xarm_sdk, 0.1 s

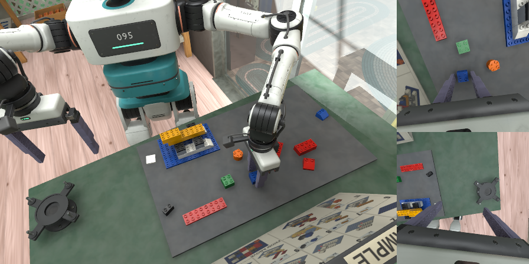R 495 -154 237, 0 0 -100, 0 -100 0, 128. L 534 326 30, 0 0 -100, -99 -14 0, 47. Base. Camera 895 177 718, -64 0 -77, 13 99 -10
right.set_servo_cartesian([494.6, -154.3, 236.9, -179.9, -0.1, -0.1])
right.set_gripper_position(850)
left.set_servo_cartesian([534.3, 325.5, 30.3, 179.9, -0.3, -82.1])
left.set_gripper_position(315)
base.move(0.0, 0.0, 0.0)

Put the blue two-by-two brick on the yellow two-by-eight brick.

right.set_servo_cartesian([494.6, -154.4, 236.8, -179.9, 0.0, -0.1])
left.set_servo_cartesian([534.3, 325.6, 29.2, 179.9, -0.3, -82.6])
left.set_gripper_position(50)
base.move(-0.1, 0.0, 0.0)
